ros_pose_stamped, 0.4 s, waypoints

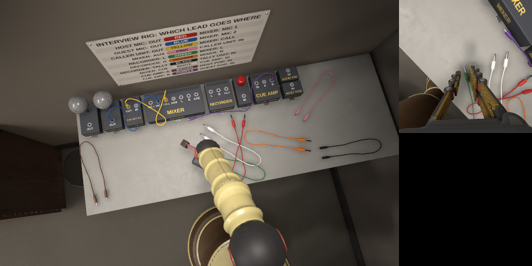R 471 243 108, 4 12 -99, 94 -35 -1, 26. Base. Camera 327 219 1294, 21 3 -98, 11 -99 -1
pose: {position: {x: 0.4711, y: 0.2434, z: 0.1079}, orientation: {x: -0.820, y: -0.569, z: -0.048, w: 0.038}}
gripper: {position: 0.0257}
base: {forward: 0.0000, left: 0.0000, turn_left: 0.000}

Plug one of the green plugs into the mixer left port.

pose: {position: {x: 0.4675, y: 0.2459, z: 0.0896}, orientation: {x: -0.710, y: -0.703, z: -0.032, w: 0.021}}
base: {forward: 0.0000, left: 0.0001, turn_left: 0.000}
